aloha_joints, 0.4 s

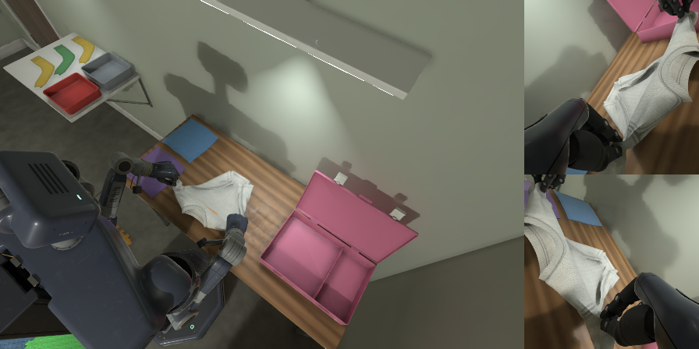R joints -2 -8 17 134 32 -95 -37, 343 -169 169, 7 4 -100, 82 57 8, 0, tips 16 40 125, 22 50 126, 8 49 126, -13 47 121, -27 49 109. L joints 2 -7 10 134 30 -95 -36, 345 161 169, 7 -4 -100, -81 58 -8, 0, tips 15 -39 125, 22 -51 126, 2 -48 125, -13 -47 122, -27 -49 109. Torso joints 606. Base. Camera 126 -399 1161, 43 25 -87, 59 -81 6
[0.039, -0.123, 0.173, 2.338, 0.530, -1.657, -0.624, 0.00, 0.015, -0.039, 0.125, 0.022, -0.051, 0.126, 0.002, -0.048, 0.125, -0.013, -0.047, 0.122, -0.027, -0.049, 0.109, -0.043, -0.135, 0.294, 2.340, 0.561, -1.655, -0.639, 0.00, 0.016, 0.040, 0.125, 0.022, 0.050, 0.126, 0.008, 0.049, 0.126, -0.013, 0.047, 0.121, -0.027, 0.049, 0.109, 0.606, 0.000, 0.000, 0.000]

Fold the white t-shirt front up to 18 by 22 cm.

[0.065, 0.202, 0.199, 2.321, 0.600, -1.928, -0.543, 0.01, 0.019, -0.075, 0.106, 0.018, -0.028, 0.115, 0.005, -0.039, 0.120, -0.013, -0.047, 0.122, -0.028, -0.050, 0.109, -0.015, 0.204, 0.322, 2.322, 0.594, -1.950, -0.580, 0.00, 0.020, 0.076, 0.105, 0.019, 0.028, 0.115, 0.005, 0.039, 0.120, -0.013, 0.047, 0.121, -0.027, 0.049, 0.109, 0.606, 0.000, 0.000, 0.000]
